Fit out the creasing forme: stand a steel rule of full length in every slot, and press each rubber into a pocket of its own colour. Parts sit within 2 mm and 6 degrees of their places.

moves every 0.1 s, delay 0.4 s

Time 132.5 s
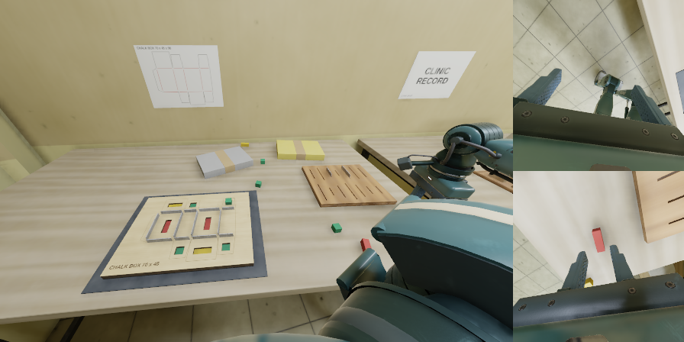C534 R606590331501600500512500599036e617544257 L373577245500600501563500578110e372545174 E466535

R499518501e500506499
R499516500e500504499
R500511499e500503499 Le501498498
R501507499500499500464
R501504500
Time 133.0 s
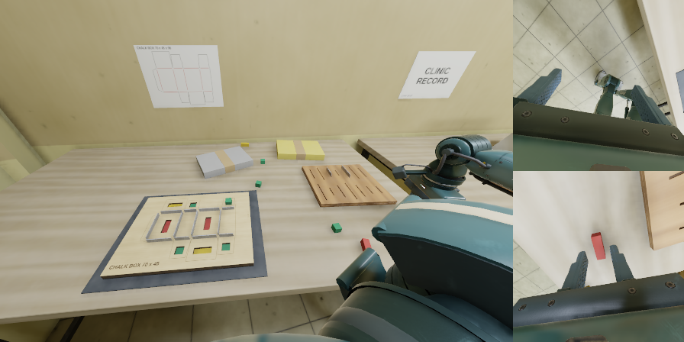C534 R606598331501600500511500599036e617545257 L373577245500600501563500578110e372545174 E466535

hold
hold
hold
hold
R500498500
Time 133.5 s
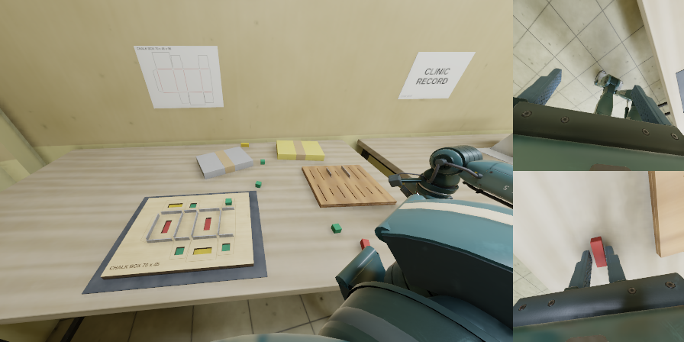C534 R606603331501600500510500600018e617547257 L373577245500600501563500578110e372545174 E466535

R500488500
R499478500
R494475501500499500500
R486478501500496500500
R474482502500492500500e501499509
R462486502500488500500e501502514
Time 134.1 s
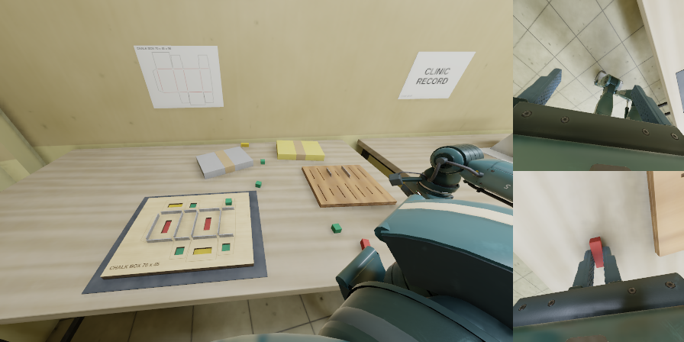C534 R606601331501600500510500600015e617546257 L373577245499600501563500578110e372545174 E466535

R450491502499485500500e501501522
R443494502499483501500e500499529
R439497502500482501500e498497536
R439499503500482500500e496498542
R440500504500482500500e492498548
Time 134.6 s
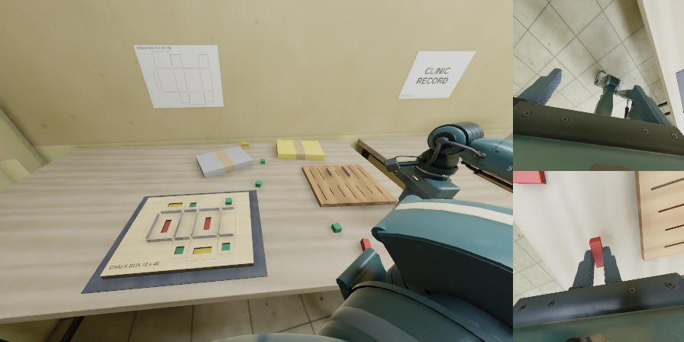C534 R595590332501600500499500600015e617544261 L373577245500600501563500578110e372545174 E466535

R440500505500482501500e487497553
R439500505500481501500
R439500505500481501500
R439500505500482501500
R440501504500482501500
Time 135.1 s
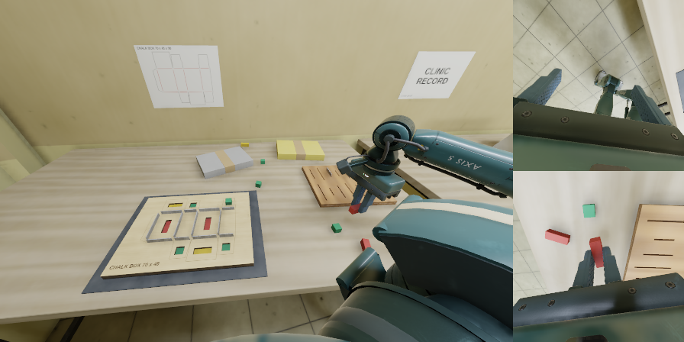C534 R564588333502600500467501594015e616544281 L373577245499600501563500578110e372545174 E466535

R447502502500484500500
R454501501500487500500
R465500501500491501500
R478500502500494501500
R489500501
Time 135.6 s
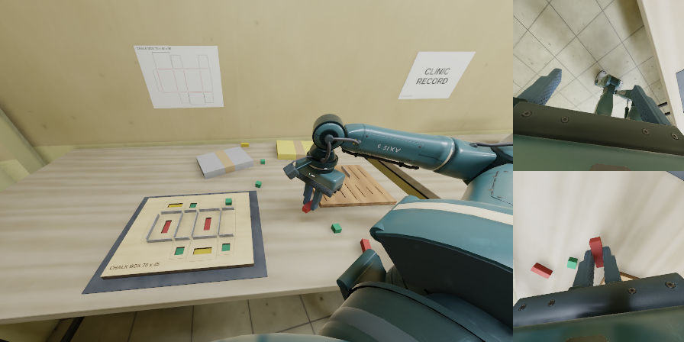C534 R531588336501600500437501577015e601542312 L373577245499600501563500578110e372545174 E466535

hold
hold
hold
B500500503
B501498510
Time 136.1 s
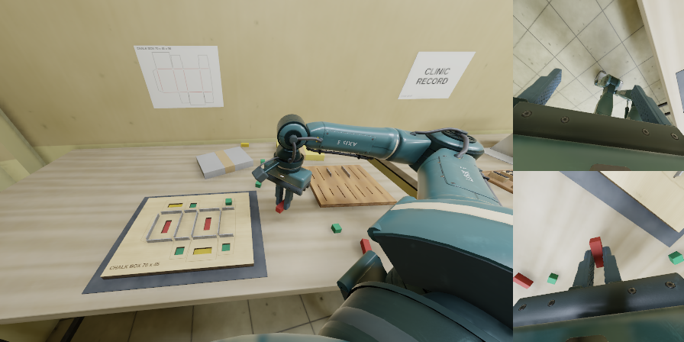C534 R515589337501600500425501567015e588542325 L373577245499600501563500578110e372545174 E466535

B501496521
B502495533
B503494544
B504492554
B504490562
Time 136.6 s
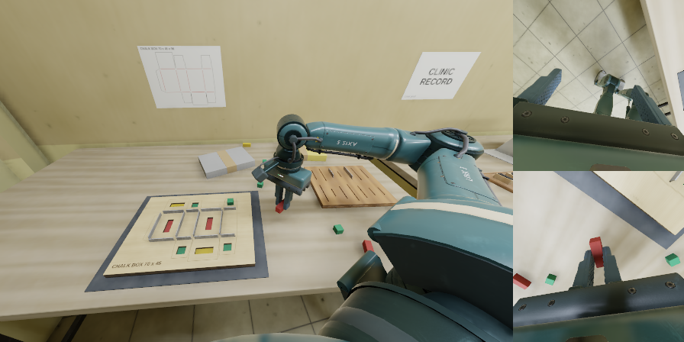C534 R515589337501600500426500567015e588542325 L373577245500600501563500578110e372545174 E466535

B504489569
B505489574
B505488577
B505488579
B505488580
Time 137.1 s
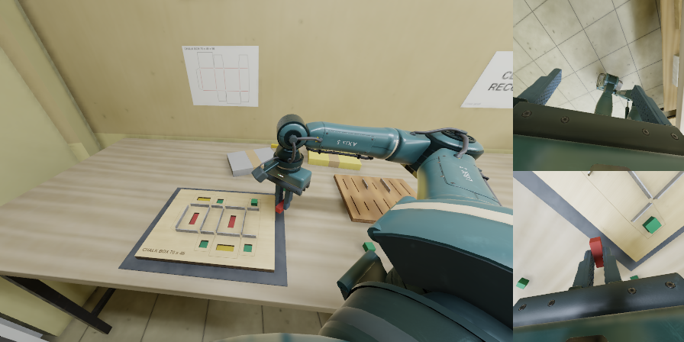C534 R515589337501600500426500567015e590542322 L373577245499600501563500578110e370545176 E466535

B506488578
B505488575
B505489571
B504490564
B504491557
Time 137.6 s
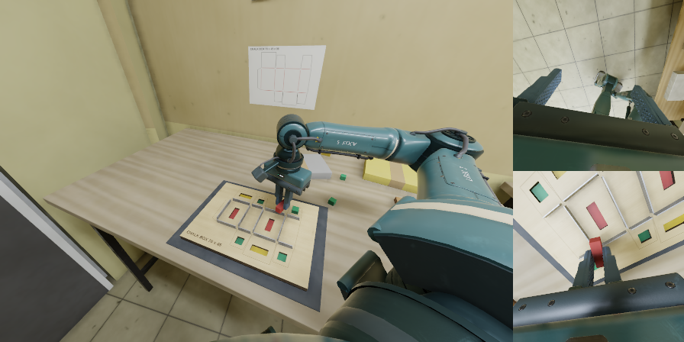C534 R515589337501600500426501567015e591542322 L373577245499600501563500578110e370545177 E466535

B503493546
B502495536
B501496526
B501498515
hold
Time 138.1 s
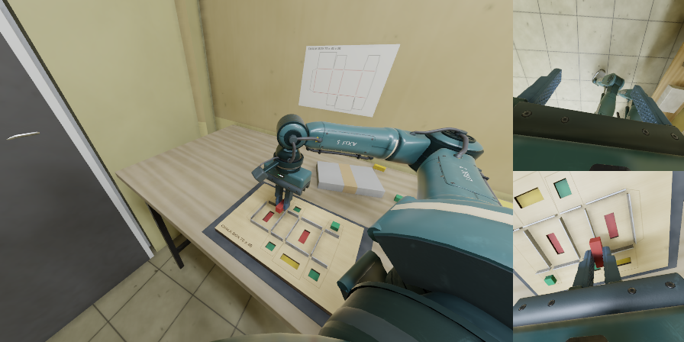C534 R515589337501600500426501567015e590542323 L373577245500600501563500578110e371545175 E466535

hold
hold
hold
hold
R499508498
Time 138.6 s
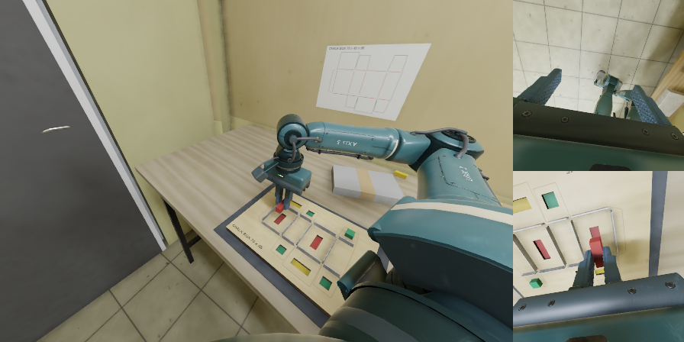C534 R515589337501600500426500567015e588542325 L373577245500600501563500578110e372545173 E466535

R498515497
R498518496
R498517497
R498513498
R499509499
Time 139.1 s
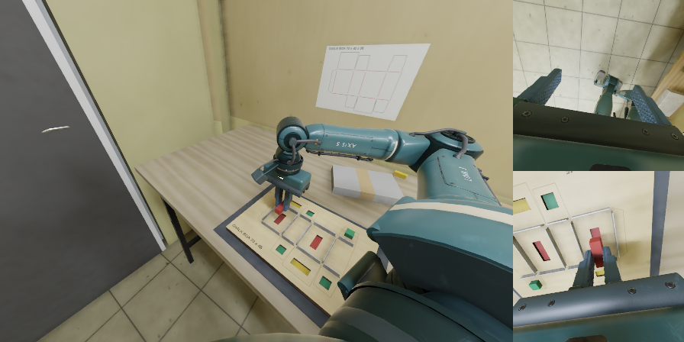C534 R515591337501600500426501567015e588542325 L373577245500600501563500578110e372545174 E466535

R500506499
R501505500
R501505500
R500505500
R500506499
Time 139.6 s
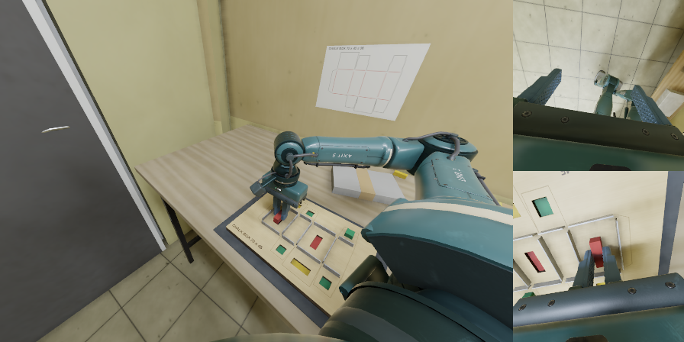C534 R514598335501600500426501567015e588544326 L373577245500600501563500578110e372545174 E466535

R499507499
R500506499
R500507499
R500505499
R500502499
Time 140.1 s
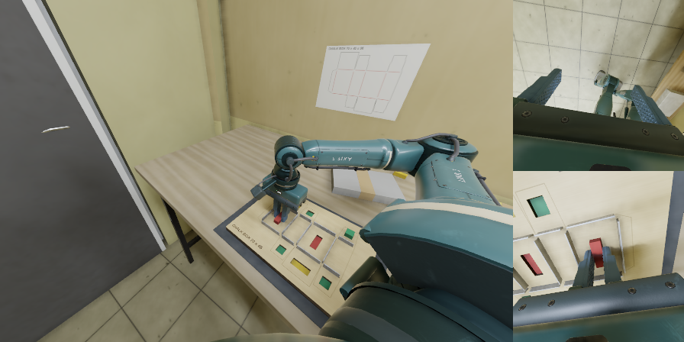C534 R514600336501600500426500567015e588544325 L373577245499600501563500578110e372545174 E466535

hold
hold
R500500500500500500500
hold
hold
hold
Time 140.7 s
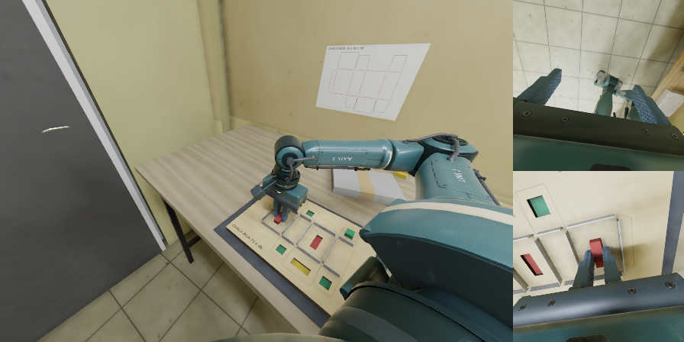C534 R514600336501600501426500567015e588544325 L373577245500600501563500578110e372545174 E466535

R500500500500500500514
R500500500500500500511
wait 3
R500493500
R500484500500500500514
R506481500500502500500
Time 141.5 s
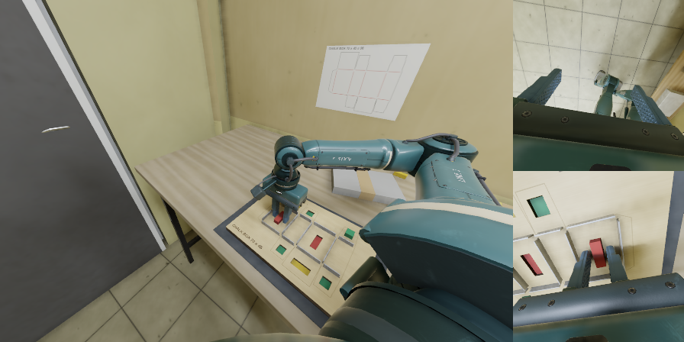C534 R514600336501600501426500567026e588544325 L373577245500600501563500578110e372545174 E466535

R514483501500506500500
R527487504500511500500
R541492507499516500500
R555496508499522500500
R563499507500526500500
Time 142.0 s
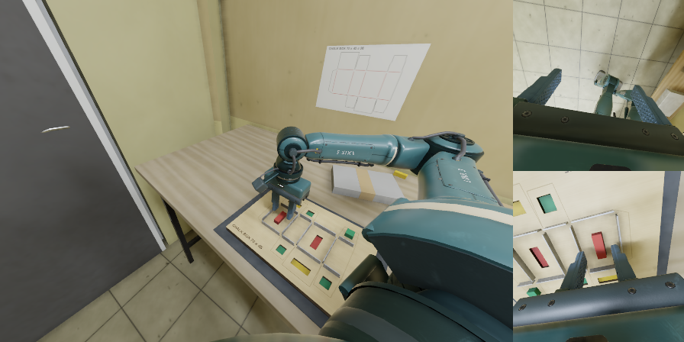C534 R516594336501600501427500569040e589543325 L373577245500600501563500578110e372545174 E466535

R567500506500528499500
R569499507500528499500e528498445
R568498507500528500500e520501449
R567498507500528500500e515501454
R567500505500528499500e510499460
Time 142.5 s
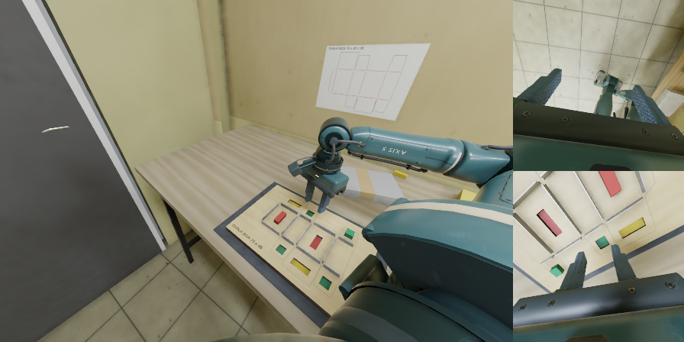C534 R542591339500600500457500590040e606541306 L373577245500600501563500578110e372545174 E466535

R565502504500527499500e507499465
R566502504500528499500e504500473
R568501505500528499500e502498480
R569500506500528499500e501497488
R569499508500527499500e500498496
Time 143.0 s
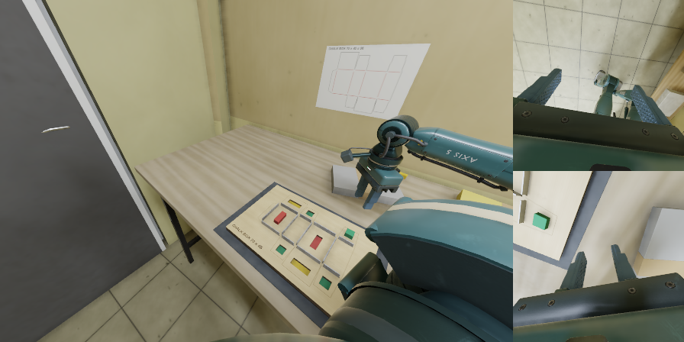C534 R579590341500600500508500600040e616541279 L373577245500600501563500578110e372545174 E466535

R563499508500525499500e500500501 Le500499500
R552499507500521499500e500501506
R538499505501516499500 Le500497500
R524501504501510499500e500500505
R511500503500505499500e500497504 Le499503501
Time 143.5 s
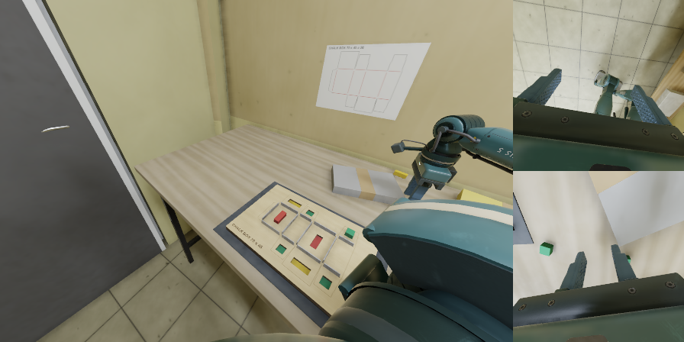C534 R615590344500600499556501583040e617539269 L373576245500600501563500578110e372545174 E466535

hold
R499501501500500500500
hold
hold
R499505500
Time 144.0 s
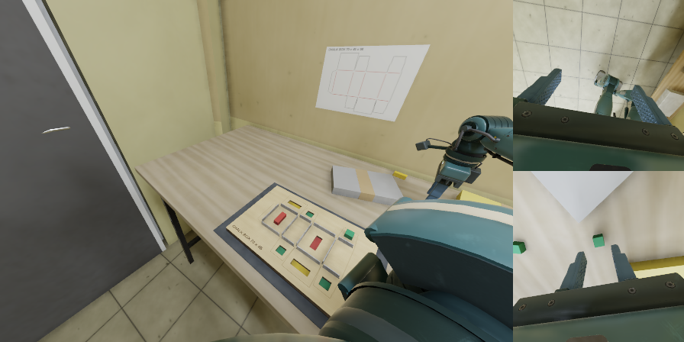C534 R629591345500600499573501569040e617540272 L373577245500600501563500578110e372544173 E466535

R498512500500499500500
R498518500
R499519500500499500500
R500519500
R501517501
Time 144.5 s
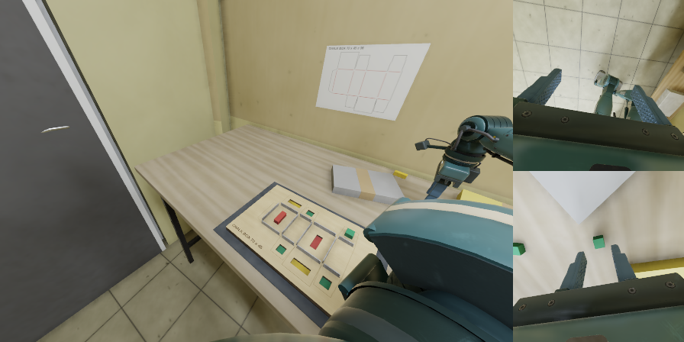C534 R629592345500600499572501569040e617540272 L373577245500600501563500578110e372545174 E466535

R501513501
R500508501500500500460
hold
hold
hold
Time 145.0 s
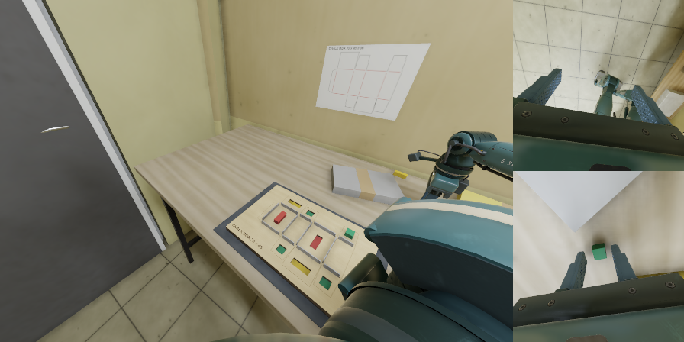C534 R629601346500600499572501570040e617541272 L373577245500600501563500578110e372545174 E466535

hold
hold
hold
R499491500e500501497
R499479500e500501499
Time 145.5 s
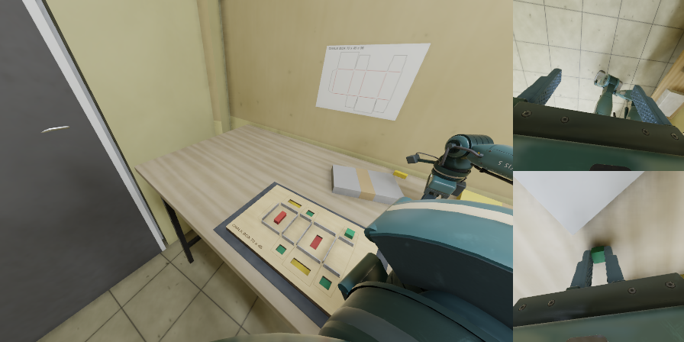C534 R629603346500600499572501570019e617541273 L373577245500600501563500578110e372545174 E466535

R494474499
R488477498
R476480498500499500500
R464483499
R452489499500499500500
R445494497e500502502
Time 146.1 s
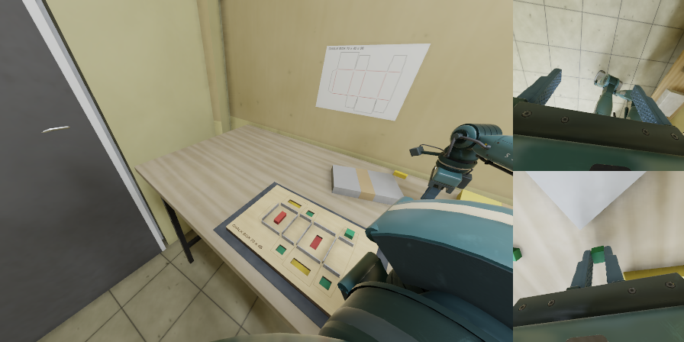C534 R627595345500600499572500570019e617541272 L373577245499600501563500578110e372545174 E466535

R440497495500499501500e499503507
R440497495500499501500e499501510
R440499494500498501500e498501515
R438501492e497500519
R437502494499499501500e495501528
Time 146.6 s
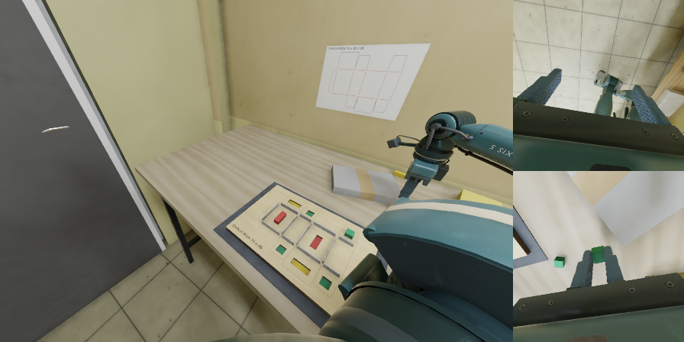C534 R604588344501600500571500571019e617540271 L373577245499600501563500578110e372545174 E466535

R435502496499499500500e492501537
R437504497500498500500e488503542
R440506495
R446508495500499501500
R452510496
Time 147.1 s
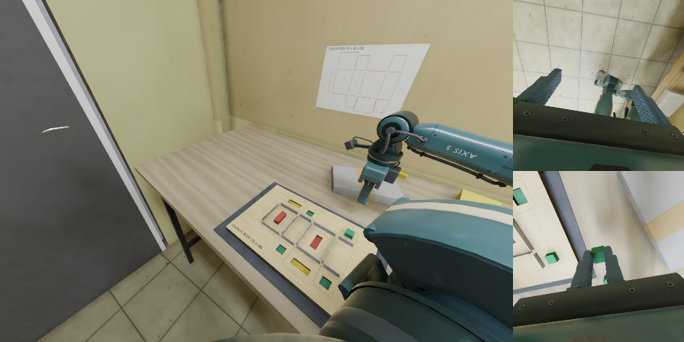C534 R571588341500600499569500573019e616540280 L373577245499600501563500578110e372545174 E466535

R465509498
R478507498
R489505499
R495504500500499500500
R498503501
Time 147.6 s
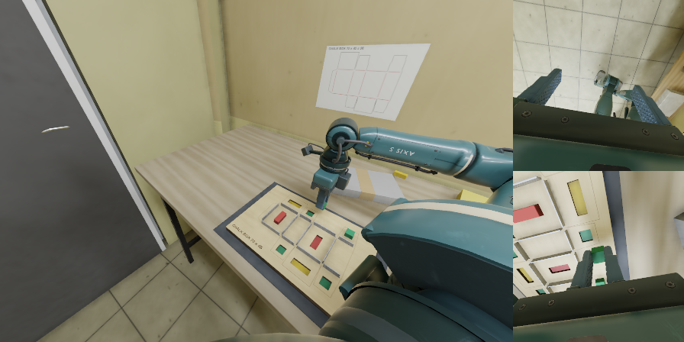C534 R542592339501600499567500574019e608541302 L373577245499600501563500578110e372545174 E466535

hold
hold
R500503501
R499507501
R498508501
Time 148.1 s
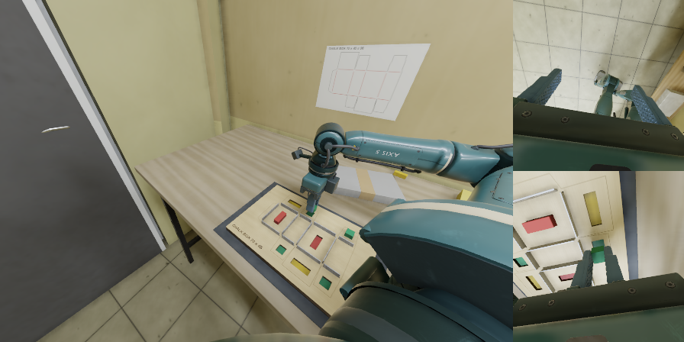C534 R537594339501600499567500575019e605542307 L373577245500600501563500578110e372545174 E466535

R499507501
R500506501
R500505501500501501500
R499505500
R499505499
